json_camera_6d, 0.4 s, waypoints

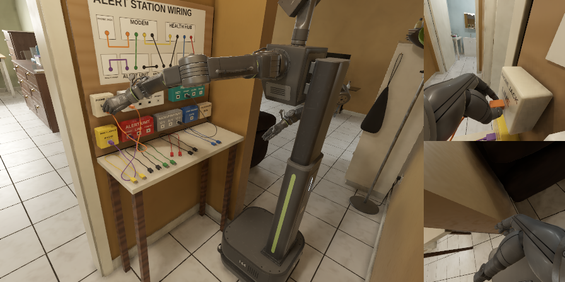R 367 -41 1431, -63 57 -52, -42 31 85, 81, tips 13 -10 103, 18 89 104, 3 89 105, -11 90 102, -24 88 86. L -443 -133 942, -66 41 63, 56 -29 78, 5, tips 11 -29 104, 14 -54 106, 6 -38 53, -9 -36 47, -18 -35 43. Base. Camera 1386, 7 -90 -44
{"right": {"position": [0.367, -0.041, 1.431], "rotation": [-0.647, -0.761, -0.048, -0.423, 0.306, 0.853], "gripper": 0.081, "thumb": [0.013, -0.010, 0.103], "index": [0.018, 0.089, 0.104], "middle": [0.003, 0.089, 0.105], "ring": [-0.011, 0.090, 0.102], "little": [-0.024, 0.088, 0.086]}, "left": {"position": [-0.443, -0.133, 0.942], "rotation": [-0.504, -0.863, 0.040, 0.560, -0.290, 0.776], "gripper": 0.005, "thumb": [0.011, -0.029, 0.104], "index": [0.014, -0.054, 0.106], "middle": [0.006, -0.038, 0.053], "ring": [-0.009, -0.036, 0.047], "little": [-0.018, -0.035, 0.043]}, "base": [0.000, 0.000, 0.000]}

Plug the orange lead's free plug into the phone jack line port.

{"right": {"position": [0.366, -0.041, 1.431], "rotation": [-0.647, -0.761, -0.047, -0.423, 0.307, 0.853], "gripper": 0.081, "thumb": [0.013, -0.010, 0.103], "index": [0.018, 0.089, 0.104], "middle": [0.003, 0.089, 0.105], "ring": [-0.011, 0.090, 0.102], "little": [-0.024, 0.088, 0.086]}, "left": {"position": [-0.436, -0.136, 0.936], "rotation": [-0.502, -0.864, 0.042, 0.561, -0.289, 0.776], "gripper": 0.012, "thumb": [0.011, -0.022, 0.104], "index": [0.013, -0.059, 0.105], "middle": [0.006, -0.038, 0.054], "ring": [-0.009, -0.036, 0.048], "little": [-0.018, -0.034, 0.044]}, "base": [0.000, 0.000, 0.000]}
